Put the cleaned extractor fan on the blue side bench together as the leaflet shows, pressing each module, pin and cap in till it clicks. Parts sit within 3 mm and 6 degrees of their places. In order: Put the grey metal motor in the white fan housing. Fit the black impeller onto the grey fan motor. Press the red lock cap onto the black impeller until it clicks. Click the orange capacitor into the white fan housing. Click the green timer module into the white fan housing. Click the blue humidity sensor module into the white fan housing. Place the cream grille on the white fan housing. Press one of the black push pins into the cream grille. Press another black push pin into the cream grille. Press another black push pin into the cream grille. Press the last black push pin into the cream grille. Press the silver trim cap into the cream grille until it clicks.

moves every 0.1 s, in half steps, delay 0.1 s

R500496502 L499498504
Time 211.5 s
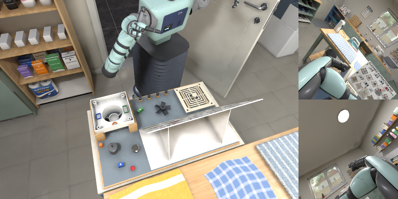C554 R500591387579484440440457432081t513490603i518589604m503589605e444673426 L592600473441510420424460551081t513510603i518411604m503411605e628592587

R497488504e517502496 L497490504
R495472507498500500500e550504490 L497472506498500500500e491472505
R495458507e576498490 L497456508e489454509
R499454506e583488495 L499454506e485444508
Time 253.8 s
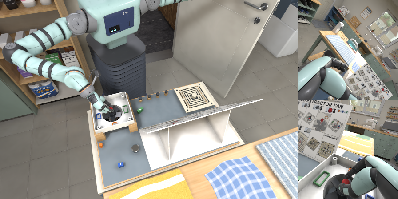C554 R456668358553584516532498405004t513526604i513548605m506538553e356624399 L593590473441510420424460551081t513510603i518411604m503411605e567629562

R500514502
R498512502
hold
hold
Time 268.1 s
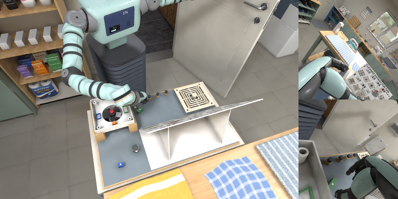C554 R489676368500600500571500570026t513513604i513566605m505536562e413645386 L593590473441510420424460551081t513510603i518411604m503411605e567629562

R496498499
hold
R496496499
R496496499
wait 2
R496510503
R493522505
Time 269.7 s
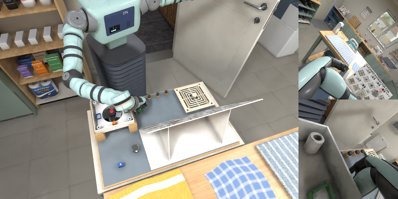C554 R488686369499600500572501570019t513518604i513562605m505536562e411651387 L593590473441510420424460551081t513510603i518411604m503411605e567629562

Rt500505499i500494499m500500499
Rt501511497i501488497m500500497
Rt501517496i502484496
Rm500500497
Ri502484496m500500497
hold
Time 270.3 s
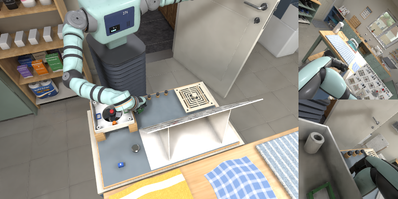C554 R488686369499600500572500570017t513519604i513560605m505536559e411651387 L593590473441510420424460551081t513510603i518411604m503411605e567629562

Rm500500497
hold
hold
R500486502500506498500i502485496m500500498
R502472502500516498500
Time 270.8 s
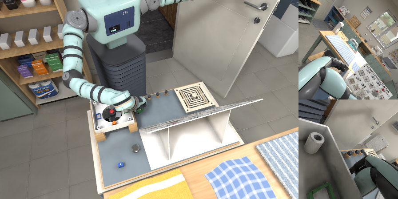C554 R488685370500600500573500568017t513519604i513560605m505536555e410650387 L593590473441510420424460551081t513510603i518411604m503411605e567629562

R504464502500524500500
R503464504500532500500m500501499
R503466504500536500500
R502468502500536500500
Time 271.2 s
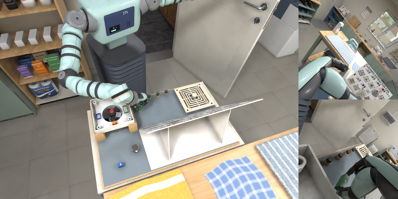C554 R489679370500600500585500553017t513519604i513560605m505537554e407649386 L593590473441510420424460551081t513510603i518411604m503411605e567629562

R502470502500534498500
R500470502500536498500
R498472500500536500500
R498474500500534498500
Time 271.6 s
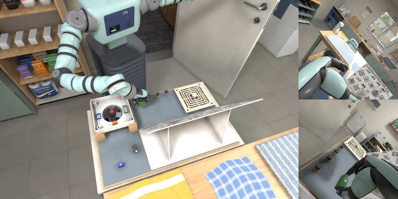C554 R490673370500600500596500528017t513519604i513560605m505537553e402646385 L593590473441510420424460551081t513510603i518411604m503411605e567629562

R496474499500534498500
R494474499502536500500
R492474499502536500500
R490474499500534498500
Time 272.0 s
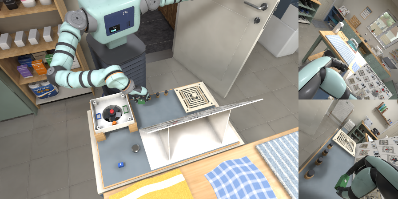C554 R489667370500600500600500498017t513519604i513560605m505537553e397641384 L593590473441510420424460551081t513510603i518411604m503411605e567629562

R488476498500534500500
R486476496500536500500
R486478496500536500500
R484480496500536500500
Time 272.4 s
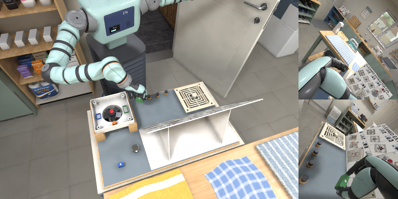C554 R487663369500600500597500474017t513519604i513560605m505537553e394638384 L593590473441510420424460551081t513510603i518411604m503411605e567629562

R480482495500536500500
R479484493500534500500
R477486493500534500500
R477488493500536500500
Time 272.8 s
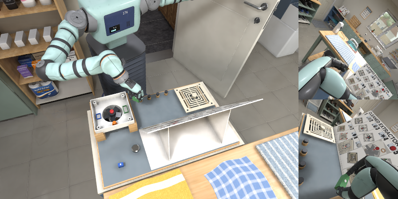C554 R483660368500600500585500447017t513519604i513560605m505537553e390632384 L593590473441510420424460551081t513510603i518411604m503411605e567629562

R477492491500536500500
R475494491500536500500
R473496492500536500500
R473500492500536500500
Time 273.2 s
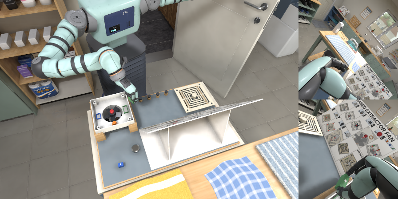C554 R479659366501600500569500428017t513519604i513560605m505537553e389629384 L593590473441510420424460551081t513510603i518411604m503411605e567629562

R471504490500534500500
R471510490500534502500
R475518491500536502500
R479526491500534500500
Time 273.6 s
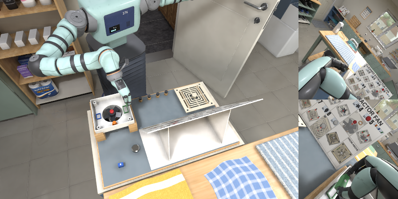C554 R472662363500600500544500410017t513519604i513560605m505537553e387627384 L593590473441510420424460551081t513510603i518411604m503411605e567629562

R486530496500526500500
R492528499500516500500
R496516501500508500500
hold
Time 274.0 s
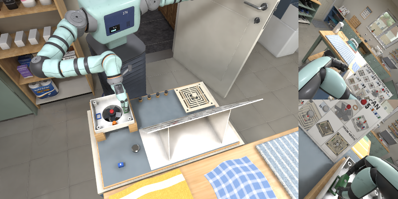C554 R471668362500600500532500405017t513519604i513560605m505537553e388629384 L593590473441510420424460551081t513510603i518411604m503411605e567629562

hold
hold
R498502500
R498510500498500500500
R498512500
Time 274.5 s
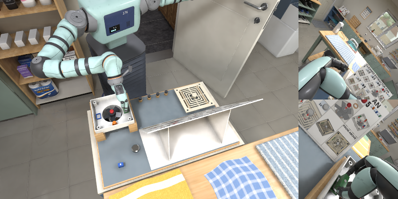C554 R471669363500600500531500405017t513519604i513560605m505537553e388630384 L593590473441510420424460551081t513510603i518411604m503411605e567629562

R498510500
R498510500
R498514500
R498516500
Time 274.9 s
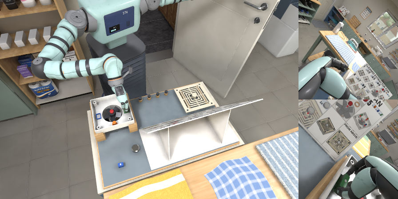C554 R471671363501600499531499405017t512519604i513560605m505537553e388631384 L593590473441510420424460551081t513510603i518411604m503411605e567629562

R498516500
R498512500
hold
R498502502
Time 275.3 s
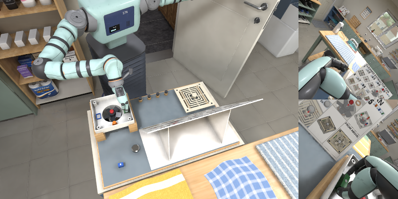C554 R471672362501600499531499405017t512519604i513559605m505537553e388632384 L593590473441510420424460551081t513510603i518411604m503411605e567629562

R498494502
hold
Rt503516496m500501499
R496496501
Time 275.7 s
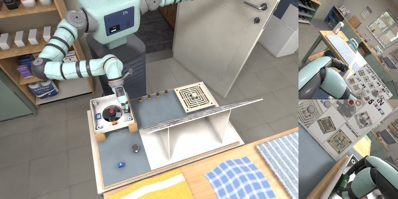C554 R471671362500600499531499405017t512519604i513560605m505537553e388631384 L593590473441510420424460551081t513510603i518411604m503411605e567629562

hold
Rt501512498i501489498
R498496502t500504499i500496499
R498494502t500499500i500501500
Rt500499500i500501500
Rt500498500i500501500
Rt500498500i500502500
Rt500496500i500504500
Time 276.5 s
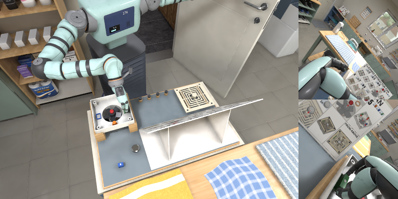C554 R471671363500600499531499405021t513516604i513562605m505538552e388631384 L593590473441510420424460551081t513510603i518411604m503411605e567629562

Ri500503500
Rt500497500m500499503
R498494500m500500505
R498480500i500501500m500500505
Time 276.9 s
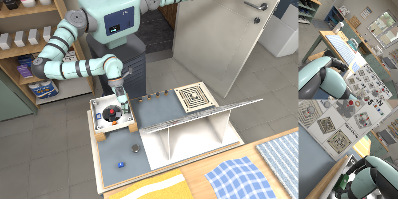C554 R471671362500600499531499405026t512513604i512565605m505538555e388631384 L593590473441510420424460551081t513510603i518411604m503411605e567629562

R497464494m500500505
R494450471501502496500m500499504
R487444446501504492500t500503500i500497500m500499505
R480456421504504488500t500505500i500495500m500499503
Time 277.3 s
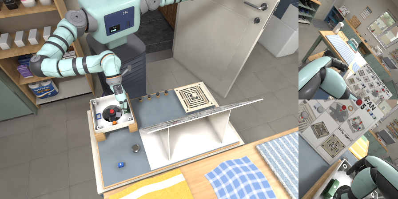C554 R470663358502600500530499405026t512513604i512566605m505537560e387628384 L593590473441510420424460551081t513510603i518411604m503411605e567629562

R476474402504504484500
R473492394504506482500t500504500i500496500
R474504392505508480500t500503500i500497500
R475514394503508478500t500501500i500499500
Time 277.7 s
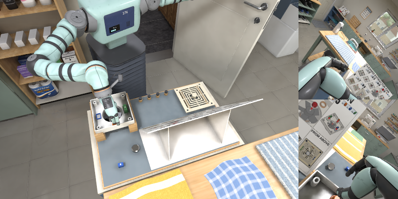C554 R466659334515599504526500403018t513518604i513561605m505536562e385628385 L593590473441510420424460551081t513510603i518411604m503411605e567629562

R475524396503508478500t500503500i500497500
R479532398503506480500t501509498i501490498m500500498
R483540401502506482500t500502500i500498500m500501500
R491552414502506484500t500498500i500502500m500500501
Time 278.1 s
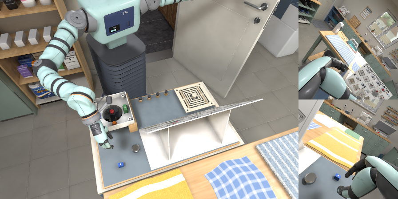C554 R462665311530595507521501402009t513523604i513554604m505536561e392634384 L593590473441510420424460551081t513510603i518411604m503411605e567629562

R499560431500506486500
R507550461
R510536485498504498500
R506518499
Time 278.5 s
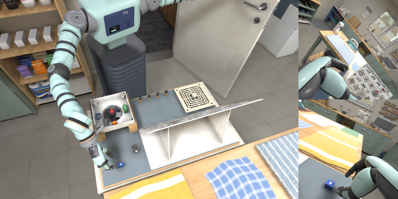C554 R463676301536593507519501402016t513519604i513559605m505536563e403638384 L593590473441510420424460551081t513510603i518411604m503411605e567629562

R502504502
hold
hold
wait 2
R499498504
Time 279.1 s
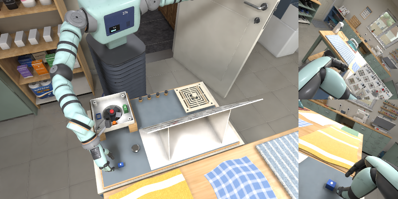C554 R464677301536593507518500402016t513519604i513559605m505536563e404639384 L593590473441510420424460551081t513510603i518411604m503411605e567629562

hold
hold
hold
R505506505500498498500
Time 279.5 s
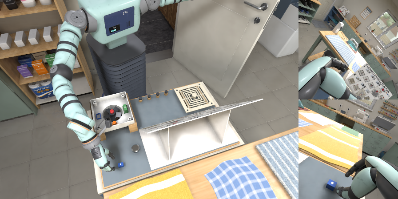C554 R464677301536593507518500402016t513519604i513559605m505536563e403639384 L593590473441510420424460551081t513510603i518411604m503411605e567629562

R511518506
R517526506
R519528507498498500500
R515526506
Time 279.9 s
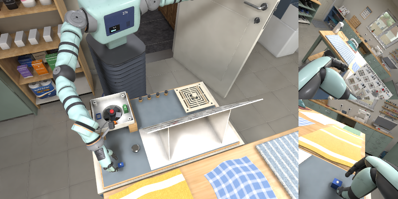C554 R467682302537593507519500402016t513519604i513559605m505536563e406641384 L593590473441510420424460551081t513510603i518411604m503411605e567629562

R509518505t500502500i500499500
R505508505t500504500i500497500
R501502504t500504500
Rt500504500i500497500
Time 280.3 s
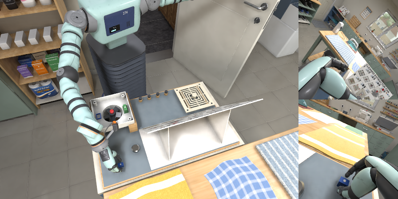C554 R470686302537593507520499402013t513521604i513558605m505536563e409643385 L593590473441510420424460551081t513510603i518411604m503411605e567629562

Rt500503500i500497500
Rt500503500i500497500
Rt500503500i500497500
Rt500503500i500497500
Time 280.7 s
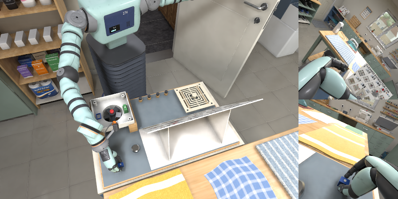C554 R470686302537593507520499402008t513525604i513555605m505536563e409643385 L593590473441510420424460551081t513510603i518411604m503411605e567629562

Rt500503500i500497500
Rt500503500i500497500
Rt500503500i500496500
Rt500501500i500498500
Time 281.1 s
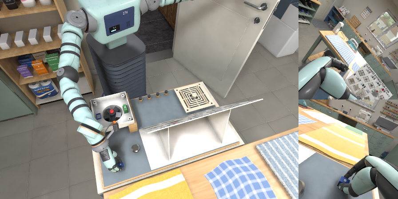C554 R470686302537593507520499402004t513528604i513552605m505536563e409643385 L593590473441510420424460551081t513510603i518411604m503411605e567629562

Rt500507498i501493498m500500498
Rt501514495i502487495m500500497
Rt501515494i502486494
Rt502516494i503485494m500500497
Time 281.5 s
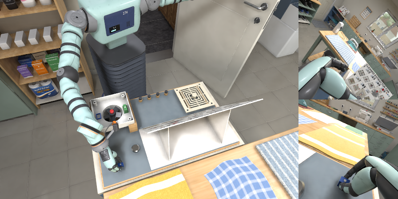C554 R470686302537593507520499402002t513529604i513550605m505536561e409643385 L593590473441510420424460551081t513510603i518411604m503411605e567629562

Rm500500497
hold
Rm500500497
hold
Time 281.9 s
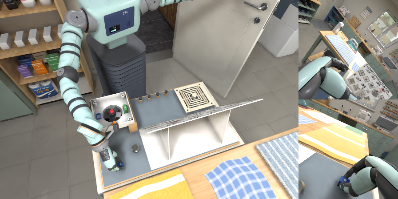C554 R470686302537593507520499402002t513529604i515550605m505537558e409643385 L593590473441510420424460551081t513510603i518411604m503411605e567629562

R498496502500502498500
R498488504500508498500t502515495m500500498
R497480506500514500500
R495480507502524500500
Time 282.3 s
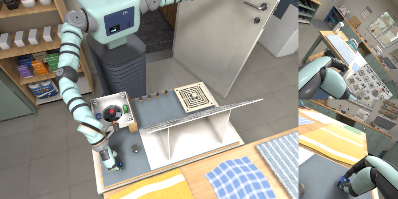C554 R470685302538592505516499401002t513529604i515550605m505537555e408643385 L593590473441510420424460551081t513510603i518411604m503411605e567629562

R493484509502532500500m500501498
R491488509500534500500
R493492509500534500500
R491494509500536500500
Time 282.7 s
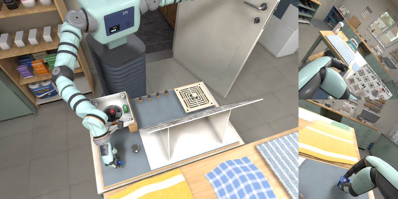C554 R468682304538593496489500401002t513529604i515550605m505538553e404642384 L593590473441510420424460551081t513510603i518411604m503411605e567629562

R491494509500536500500
R491496509500536500500
R493496509500536500500
R493496509500536500500
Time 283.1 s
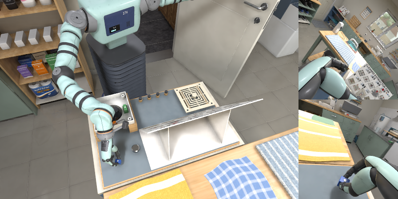C554 R467682305536592487466500406002t513529604i515550605m505538553e404642384 L593590473441510420424460551081t513510603i518411604m503411605e567629562

R493498509500536500500
R493500509502534500500
R493502509502534500500
R493504509500536500500t503515495
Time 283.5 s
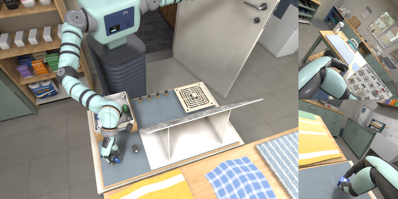C554 R465683306531593478439501421002t513529604i515550605m505538553e410643385 L593590473441510420424460551081t513510603i518411604m503411605e567629562

R493504509500536502500e538496503
R493506507500534502500
R495508507500530500500
R495510505500520500500
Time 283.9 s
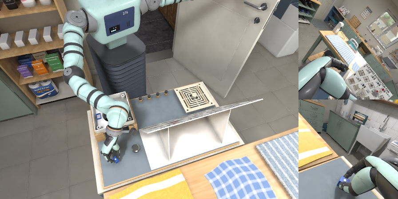C554 R464684307524593471423500437002t514529604i515550605m505538553e415643385 L593590473441510420424460551081t513510603i518411604m503411605e567629562

R498510504500510500500
R498506502
hold
R496498501
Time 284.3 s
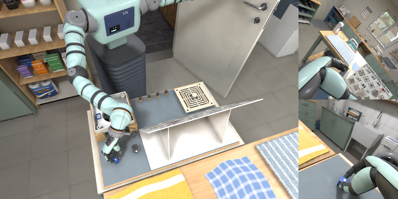C554 R464686307522593469418500442002t514529604i515550605m505538553e419644386 L593590473441510420424460551081t513510603i518411604m503411605e567629562

hold
hold
hold
hold
R496498501
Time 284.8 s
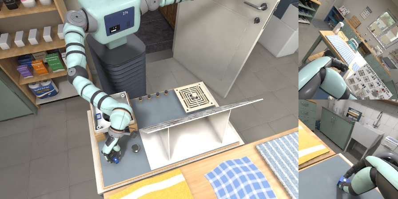C554 R464687307522593469418500442002t514529604i515550605m505538553e419644386 L593590473441510420424460551081t513510603i518411604m503411605e567629562

hold
hold
R496496501t502512496i501489496
R496494501t501504499i500496499
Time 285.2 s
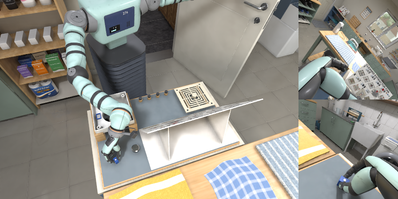C554 R464686307522593469418500442002t514529604i515550605m505538553e419644386 L593590473441510420424460551081t513510603i518411604m503411605e567629562

Rt500499500i500501500
Rt500499500i500501500
Rt500498500i501502500
Rt500498500i500502500
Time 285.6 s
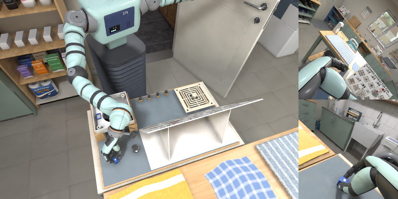C554 R464686307522593469418500442005t514527604i514552605m505538553e419644386 L593590473441510420424460551081t513510603i518411604m503411605e567629562

Rt500493500i500506500m500500501
Rt499494500i499505500m500499505
Ri499504500m500500505
Ri499502500m500500505
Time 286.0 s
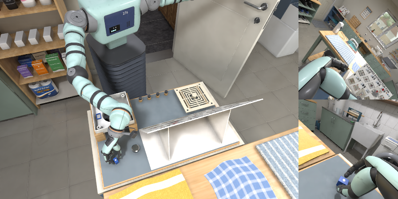C554 R464686307522593469418500442013t514522605i514557605m505537556e419644386 L593590473441510420424460551081t513510603i518411604m503411605e567629562

R498486502500498500500t499499500i499501500m500500505
R498472502500496500500
R496470501502486502500i499500500m500500503
R496474503501474506500
